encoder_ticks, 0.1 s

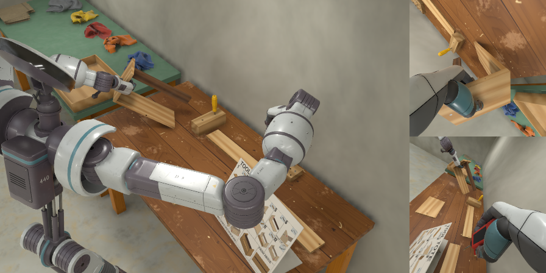R joints 115 87 -94 90 118 -73 -50, 583 -599 434, -1 -1 -100, 64 77 -1, 34, tips 6 30 151, 30 80 153, 7 89 154. L joints 106 56 -114 115 18 -59 -15, 762 314 296, 74 63 -24, -42 71 57, 8, tips 23 -48 152, 31 -76 155, 6 -76 154. Torso joints 540. Base. Camera -608 -969 1500, 65 38 -66, 49 -87 -1
3353,3038,975,3073,3388,1220,1483,34,6,30,151,30,80,153,7,89,154,3254,2682,747,3354,2249,1377,1874,8,23,-48,152,31,-76,155,6,-76,154,540,0,0,2048

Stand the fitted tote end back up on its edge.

3354,3040,976,3076,3386,1220,1485,19,18,75,135,29,54,142,6,68,147,3233,2706,752,3363,2208,1397,1905,0,30,-89,130,29,-44,139,7,-60,145,541,0,0,2048
